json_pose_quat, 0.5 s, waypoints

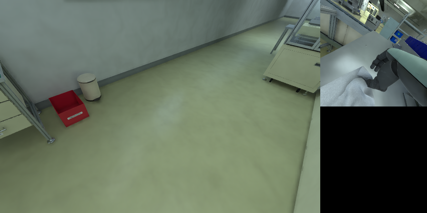R 603 -445 894, 17 -10 -98, 53 -83 17, 32, tips 15 23 124, 23 70 125, 5 70 125, -13 70 122, -33 72 109. Base. Camera -742 -146 1430, 20 71 -68, 98 -21 6
{"arm": {"position": [0.603, -0.445, 0.894], "rotation": [0.072, 0.955, 0.280, 0.066], "gripper": 0.032, "thumb": [0.015, 0.023, 0.124], "index": [0.023, 0.070, 0.125], "middle": [0.005, 0.070, 0.125], "ring": [-0.013, 0.070, 0.122], "little": [-0.033, 0.072, 0.109]}, "base": [0.000, 0.000, 0.000]}

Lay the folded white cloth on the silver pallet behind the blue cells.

{"arm": {"position": [0.601, -0.442, 0.931], "rotation": [0.100, 0.951, 0.289, 0.056], "index": [0.023, 0.071, 0.126], "middle": [0.005, 0.071, 0.125], "ring": [-0.012, 0.070, 0.122]}}
